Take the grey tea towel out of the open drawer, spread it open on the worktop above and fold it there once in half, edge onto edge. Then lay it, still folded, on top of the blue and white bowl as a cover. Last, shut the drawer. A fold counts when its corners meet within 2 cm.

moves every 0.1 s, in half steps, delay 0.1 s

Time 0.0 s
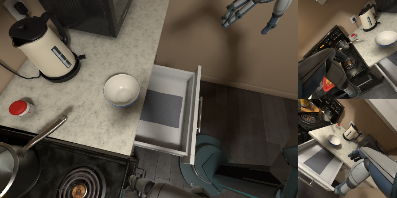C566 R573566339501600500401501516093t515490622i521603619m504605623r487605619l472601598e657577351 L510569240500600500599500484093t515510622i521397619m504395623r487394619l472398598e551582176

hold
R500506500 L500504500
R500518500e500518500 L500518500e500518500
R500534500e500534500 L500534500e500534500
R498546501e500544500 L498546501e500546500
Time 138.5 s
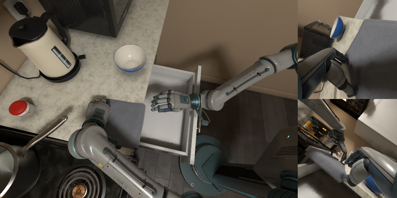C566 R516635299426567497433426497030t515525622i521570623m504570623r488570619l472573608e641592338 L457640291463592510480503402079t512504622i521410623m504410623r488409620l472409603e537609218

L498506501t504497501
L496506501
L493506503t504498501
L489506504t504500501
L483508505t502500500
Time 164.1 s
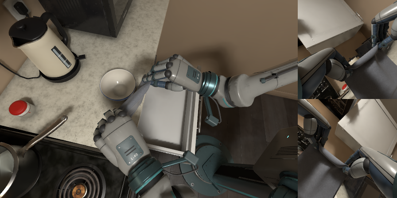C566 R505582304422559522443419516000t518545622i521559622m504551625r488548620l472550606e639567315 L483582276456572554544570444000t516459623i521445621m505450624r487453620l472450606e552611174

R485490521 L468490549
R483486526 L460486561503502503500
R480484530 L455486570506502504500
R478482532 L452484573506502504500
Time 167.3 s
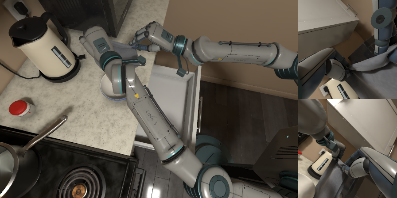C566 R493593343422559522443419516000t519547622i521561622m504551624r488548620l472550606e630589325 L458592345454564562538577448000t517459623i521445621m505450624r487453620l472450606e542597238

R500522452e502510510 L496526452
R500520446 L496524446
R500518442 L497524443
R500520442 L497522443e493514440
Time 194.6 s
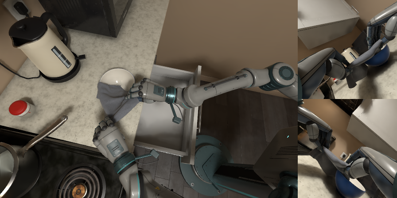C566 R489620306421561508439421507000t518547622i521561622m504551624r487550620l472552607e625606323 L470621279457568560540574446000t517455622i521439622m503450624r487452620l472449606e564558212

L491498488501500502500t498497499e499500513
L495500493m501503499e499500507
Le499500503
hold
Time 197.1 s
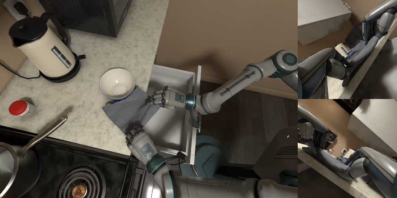C566 R511634305424564510437423509000t518547621i521561622m504551624r487550620l472552607e639608341 L496638276460576551547564440000t519454622i521440622m504451624r487452620l472449606e577551235

R506514504 L507508501
R503508501 L503504501
R503504501 L502502499
hold
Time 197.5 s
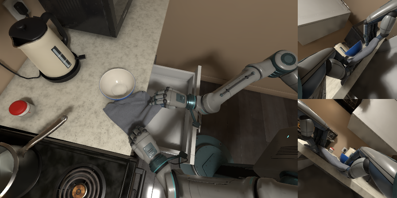C566 R512636306424564510437423509000t518547621i521561622m504551624r487550620l472552607e639609342 L497640277460577551547564440000t519454622i521440622m504451624r487452620l472449606e576551235

L500500500
hold
hold
hold
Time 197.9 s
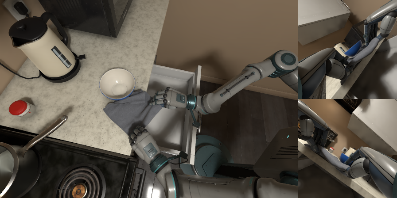C566 R513637306424564510437423509000t518547621i521561622m504551624r487550620l472552607e639609342 L497640277460577551547564440000t519454622i521440622m504451624r487452620l472449606e576551235

L504500499
L509502496503498501500
L516502496504498505500e501500504
L519502494504500505500e503502512
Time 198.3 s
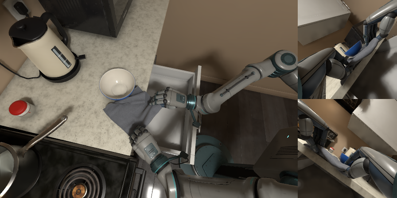C566 R513636306424564510437423509000t518547621i521561622m504551624r487550620l472552607e639609342 L499640276459576551547565441000t519454622i521440622m504451624r487452620l472449606e577551235

L516502496503500503500e504504516
L510502498503500501500e501506514
L506502498e500504511
Le499502503
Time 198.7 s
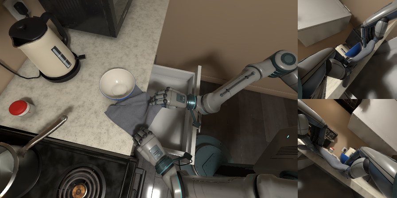C566 R513636306424564510437423509000t518547621i521561622m504551624r487550620l472552607e639609342 L501640276457573553546568443000t519454622i521440622m504451624r487452620l472449606e578552238

hold
hold
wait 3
L499498503503500501500t498489494i500506499m500502498r500496501l499497501
L499496507t497506499i500496501m499487502r500488502l498489502
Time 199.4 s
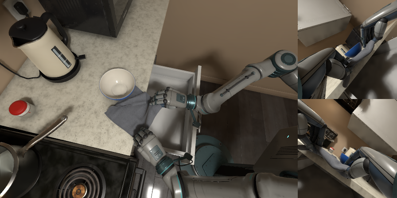C566 R513636306424564510437423509000t518547621i521561622m504551624r487550620l472552607e639609342 L502640276457573553546568443000t519454622i521440622m504451624r487452620l472449606e577552238

L497496510t496522501i500487501m499475502r499479501l499478501
L497496510t496526501i500484501m500479500r500479499
L497498508501500502500i500488500
L494502507t500508500m501495498r501493499l502493499
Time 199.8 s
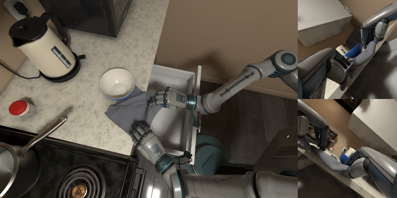C566 R513636306424564510437423509000t518547621i521561622m504551624r487550620l472552607e639609342 L501639277457573554545569443027t515472622i521428624m503430625r487432621l471430608e578552238

L493506505i500500499r501497499
L491508506
L491512504r500499500
L491514504
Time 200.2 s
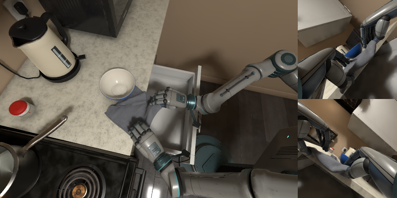C566 R513636306424564510437423509000t518547621i521561622m504551624r487550620l472552607e639609342 L499641279457572554545569443040t515480622i521425623m504425623r488425619l473423607e575553239

L491512504
L488510503
L485508500
L482506498
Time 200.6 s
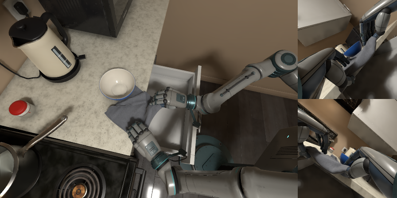C566 R513636306424564510437423509000t518547621i521561622m504551624r487550620l472552607e639609342 L497643279457572554545569444040t515480622i521425623m504425623r488424620l473423607e572556240

L483502494
L485496489
L490490487
L496482489
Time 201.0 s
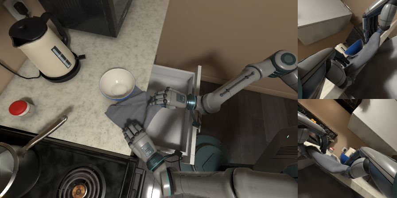C566 R513636306424564510437423509000t518547621i521561622m504551624r487550620l472552607e639609342 L493643278457572554545569443040t516480622i521425623m504425623r488424620l473423607e571556239

L500476496t498499499
L502478499
L502486499
L502494499
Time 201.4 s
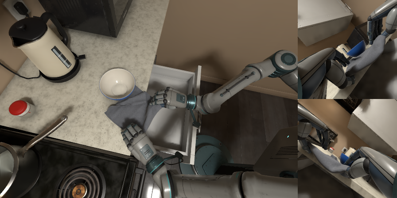C566 R513636306424564510437423509000t518547621i521561622m504551624r487550620l472552607e639609342 L493639277457572554545569444040t515480622i521425623m504425623r488424620l473423607e574554238

L500498500
hold
hold
Lt500496500i500504500m500506500r500506500l500505500
L502502499
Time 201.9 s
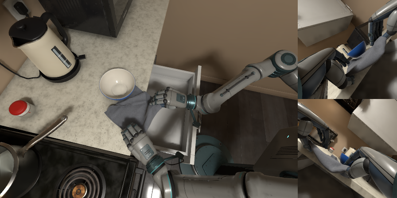C566 R513636306424564510437423509000t518547621i521561622m504551624r487550620l472552607e639609342 L494638277457572554545569444038t515479622i521426623m504427623r488426620l473424607e574554238

L503502497t500501500i500504500m500506500r500506500l500506500
Li500504500m500506500r500506500l500508500
L501500497i500504500m500506500r500506500
L501502497i500504500m500506500r500506500l500506500
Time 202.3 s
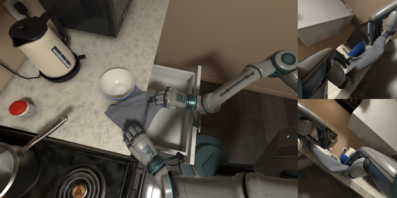C566 R513636306424564510437423509000t518547621i521561622m504551624r487550620l472552607e639609342 L494639276457572554545569444031t515480622i521432623m504435623r488434620l473434607e574554238

L503502497i500504500m500506500r500506500l500504500
Li500504500m500506500r500506500l500503500
L501500497i500504500m500506500r500506500l500503500
L501502497i500505499m500506499r500506500l500503500
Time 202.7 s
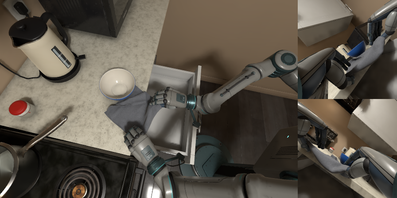C566 R513636306424564510437423509000t518547621i521561622m504551624r487550620l472552607e639609342 L494639275457572554545569444025t515480622i521436623m504443623r488442620l473438607e574554237

L503502497i500505499m500506499r500506500l500503500
Lm500505500r500506500l500503500
L502500499i500501500m500504500r500506500l500503500
L504502499m500504500r500505500l500503500
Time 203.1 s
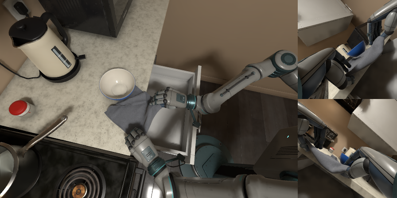C566 R513636306424564510437423509000t518547621i521561622m504551624r487550620l472552607e639609342 L495639275457572554545569444020t515480622i521441622m504450623r488450620l472442608e574554237

L503502497l500504499
Li500504499l500504499
L501500497
Ll500499500
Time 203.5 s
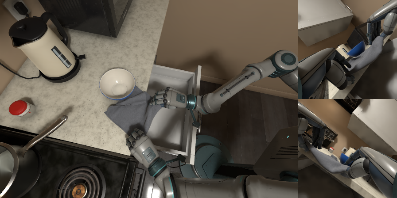C566 R513636306424564510437423509000t518547621i521561622m504551624r487550620l472552607e639609342 L495640274457572554545569444017t515480622i521444621m504452623r488453620l472447607e574553237

Li500502499
L500502500
Li500496501l500499501
L500500500i500494501l500494501
Li500495501
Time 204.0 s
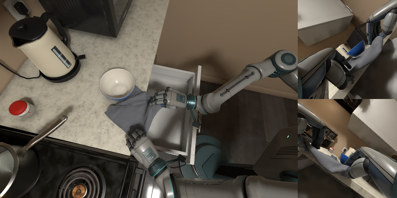C566 R513636306424564510437423509000t518547621i521561622m504551624r487550620l472552607e639609342 L495640274457572554545569444017t515480622i521443621m504452623r488453620l472444607e574554237

Lt500493500i500494501r500496500l500499500
Lt501488499i500498501m500501500
Lt500491500r500501500l500506499
Lt500492501i500502500l500504500
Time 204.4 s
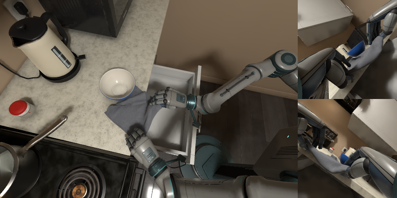C566 R513636306424564510437423509000t518547621i521561622m504551624r487550620l472552607e639609342 L495640274457572554545569444012t515472621i521438623m504453623r488449620l472442608e574554237

Lt500494500i500503499
Lt500493500i500504499l500501500
Lt500493500i500502500l500505499
Li500499500
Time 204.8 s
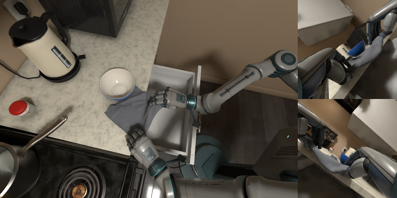C566 R513636306424564510437423509000t518547621i521561622m504551624r487550620l472552607e639609342 L495640274457572554545569444002t515465622i521442622m504453623r488453620l472446607e574553237

Lt500494500i500499500
Lt500493499i500503499
Lt500493499i500501500
Lt499492499i500499500m500502499
hold
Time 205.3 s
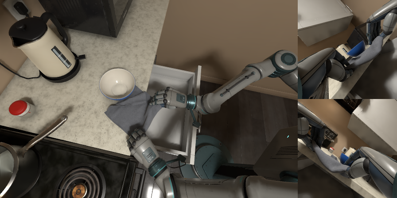C566 R513636306424564510437423509000t518547621i521561622m504551624r487550620l472552607e639609342 L495640274457572554545569444000t516459623i521441622m504450624r488453620l472450606e574553237

Lt499492499i500503500
Lt499498498i500504499
L500498500i500504499
L500496500i500504499
L500494500
Lt499497499i500503499
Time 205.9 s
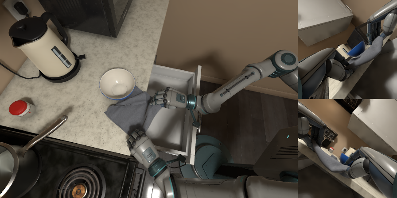C566 R513636306424564510437423509000t518547621i521561622m504551624r487550620l472552607e639609342 L495639274457572554545569444000t516460623i521445621m504451624r488453620l472450606e574553237

L500496500t499497499i500504499
L500494500
L502494499i500503499
L502494499i500504499
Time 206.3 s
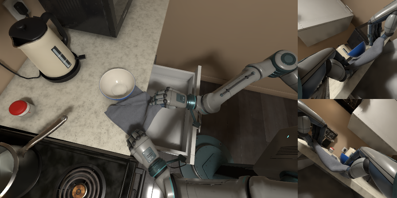C566 R513636306424564510437423509000t518547621i521561622m504551624r487550620l472552607e639609342 L495638274457572554545569444000t516461623i521447621m504451624r488453620l472450606e575553237

L502494499i500504499
L501492502i500504499
L501492502t500490496m500504498
L503494501t501483493i499507497m500506497
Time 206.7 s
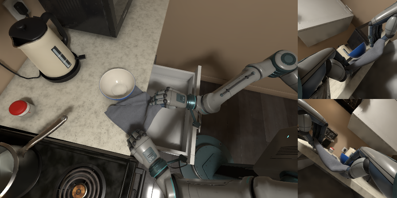C566 R513636306424564510437423509000t518547621i521561622m504551624r487550620l472552607e639609342 L496636274457572554545569444000t516461623i522448620m504451624r488453620l472450606e577552237

L503496501t502478490i499509496m501507496
L500498500
hold
hold
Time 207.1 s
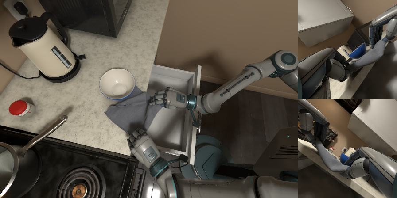C566 R513636306424564510437423509000t518547621i521561622m504551624r487550620l472552607e639609342 L496636275457572554545569444000t516459622i522447620m505451623r488453620l472450606e577552237

R500492500 L500494500
R500484500 L500484500
R501472502 L501472497e523496519
R501460502 L501460497e534498538
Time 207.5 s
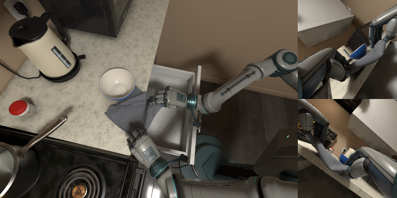C566 R513633306424564510437423509000t518547621i521561622m504551624r487550620l472552607e640607342 L496632274457572554545569444000t516459622i522447620m505451623r488453620l472450606e580551238

R501446504 L500448500500502500500e541502548
R501436504 L496440501e543500537
R501430502 L494434502503500501500e540492514
R498426501501502502500 L492426501e539488500
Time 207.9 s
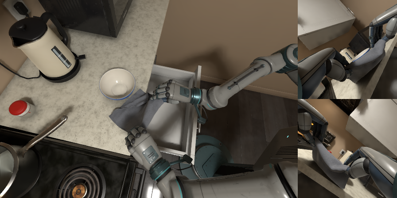C566 R513620307424564510437423509000t518547621i521561622m504551624r487550620l472552607e641598341 L495620274457572555544570444000t516459622i522447620m505451623r488453620l472450606e589550246

R496424501501502504500 L488422503e535490497
R496422501501502504500 L486422503501500502500e531492496
R494424502501504504500 L483424507e521494498
R492426501500504504500 L480426508503500501500e512496497
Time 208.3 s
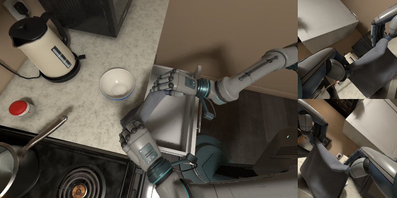C566 R512603308422562512439421509000t518547621i521561622m504551624r487550620l472552607e642589338 L492603275456571555544570444000t516459622i522447620m505451623r488453620l472450606e596548245

R491430499500504504500 L474430510503502503500e504498499
R489434500501504504500 L473434513503502503500
R489442500501504504500e494478481 L475444512
R491452499501504502500e493484483 L477452511503502501500
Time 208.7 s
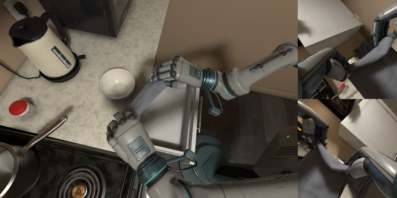C566 R510589308421560514441420510000t518547621i521561622m504551624r487550620l472552607e642584335 L487589277456569557543572445000t516459622i522447620m505451623r488453620l472450606e596548245

R496466500499504503500 L484466509
R496476500 L490478506
L495488504501500502500
R500498500 L498496501
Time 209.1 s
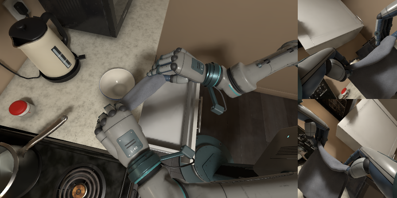C566 R508583308421559516442419512000t518547621i521561622m504551624r487550620l472552607e640581332 L483583279456569558542573445000t516459622i522447620m505451623r488453620l472450606e594548245

hold
hold
hold
hold
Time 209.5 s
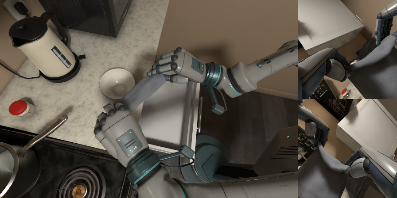C566 R508583308421559516443419512000t518547621i521561622m504551624r487550620l472552607e640581332 L483583279456568558541573446000t516459622i522447620m505451623r488453620l472450606e594548244

hold
hold
hold
hold
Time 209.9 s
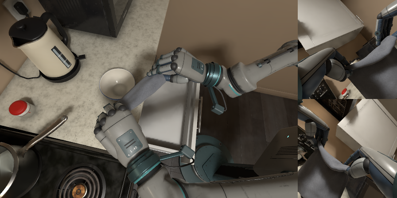C566 R508583308421559516443419512000t518547621i521561622m504551624r487550620l472552607e640581332 L483583279456568558541573446000t516459622i522447620m505451623r488453620l472450606e594548244

hold
hold
hold
hold
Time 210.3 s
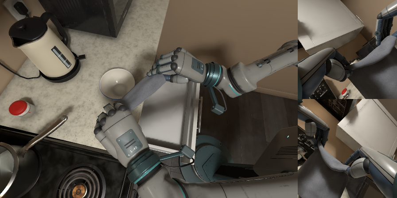C566 R508583308421559516443419512000t518547621i521561622m504551624r487550620l472552607e640581332 L483583279456568558541573446000t516459622i522447620m505451623r488453620l472450606e594548244

hold
hold
hold
hold
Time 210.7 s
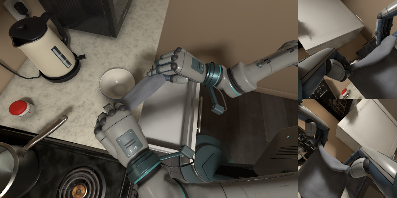C566 R508583308421559516443419512000t518547621i521561622m504551624r487550620l472552607e640581332 L483583279456568558541573446000t516459622i522447620m505451623r488453620l472450606e594548244

hold
hold
hold
hold
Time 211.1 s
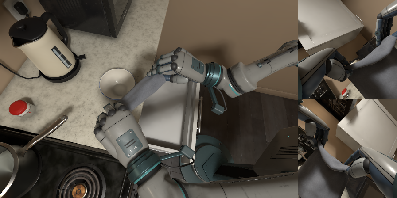C566 R508583308421559516443419512000t518547621i521561622m504551624r487550620l472552607e640581332 L483583279456568558541573446000t516459622i522447620m505451623r488453620l472450606e594548244

hold
hold
hold
hold
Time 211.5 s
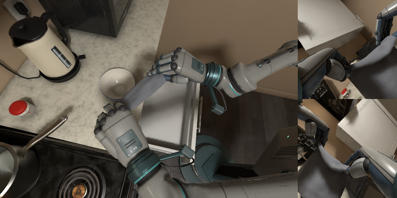C566 R508583308421559516443419512000t518547621i521561622m504551624r487550620l472552607e640581332 L483583279456568558541573446000t516459622i522447620m505451623r488453620l472450606e594548244

hold
R499498503 L495498509
R496496506500502500500 L488496518
R494492511 L479494534503500501500
R491490514500502500500 L471492546
R488486520500504500500 L465488557503502501500
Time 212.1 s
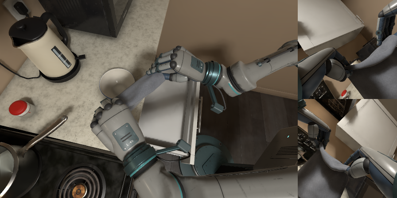C566 R508582309421559517443419513000t518547621i521561622m504551624r487550620l472552607e640581331 L480581284456568559541574446000t516459622i522447620m505451623r488453620l472450606e591550247

R487486522500504500500 L461486565
R485484523500504500500 L459486570503502503500
R484486526500504500500 L460488572
R483488533501504502500 L461490576
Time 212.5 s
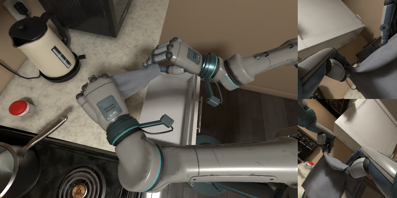C566 R505579314422559519443419514000t518547621i521561622m504551624r487550620l472552607e638580329 L471579299456566561539575447000t516459622i522447620m505451623r488453620l472450606e583555252

R480492540 L466492578
R479496545500502500500e484516493 L470496581503500503500
R479496549e484518493 L471498583
R476498553500502500500e483516490 L472500580
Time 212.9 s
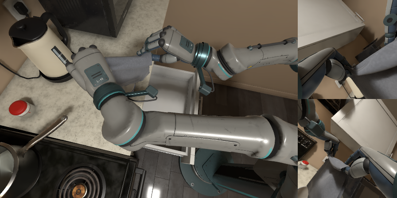C566 R500577323422559521443419515000t518547621i521561622m504551624r487550620l472552607e635583327 L463577316456565561539576447000t516459622i522447620m505451623r488453620l472450606e575563257

R476498553e480516487 L472500582
R480502553 L476504581
R485506553i499492498 L480510579
R490514556 L486520572
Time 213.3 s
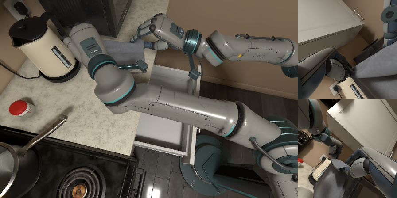C566 R495578335422559521443419516000t518547621i521562622m504551624r487550620l472552607e631587324 L458577333455565561538576447000t516459622i522447620m505451623r488453620l472450606e565575261

R493526552 L492528561
R498536544 L498536548
R502542532 L498540533503500501500
R503540518 L498540518
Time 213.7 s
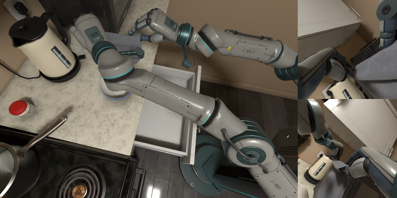C566 R494584345422559521443419516000t518548621i521563623m504550624r487550620l472552607e630591326 L456584346455565561538576448000t516459622i522447620m505451623r488453620l472450606e560584263

R500536506 L498538505
R502526499 L500528500
R501518497 L499518498
R502508499
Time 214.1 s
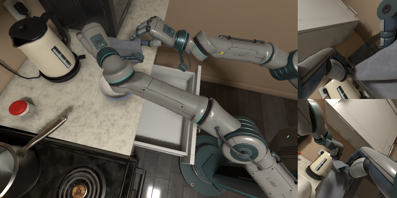C566 R494591347422559521443419516000t518548621i521563623m504550624r487550620l472552607e631595329 L456591347455564562538577448000t516459622i522447620m505451623r488453620l472450606e561585264

hold
hold
hold
hold
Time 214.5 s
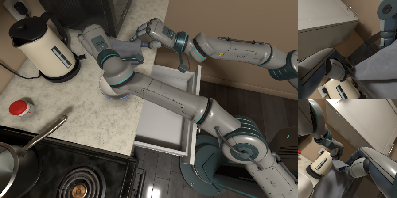C566 R494592347422559521443419516000t518548621i521563623m504550624r487550620l472552607e631595329 L456592347455564562538577448000t516459622i522447620m505451623r488453620l472450606e561585264

hold
hold
hold
hold
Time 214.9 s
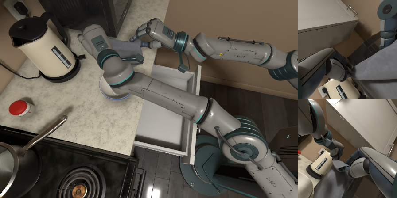C566 R494592347422559521443419516000t518548621i521563623m504550624r487550620l472552607e631595329 L456592347455564562538577448000t516459622i522447620m505451623r488453620l472450606e561585264

hold
hold
hold
hold
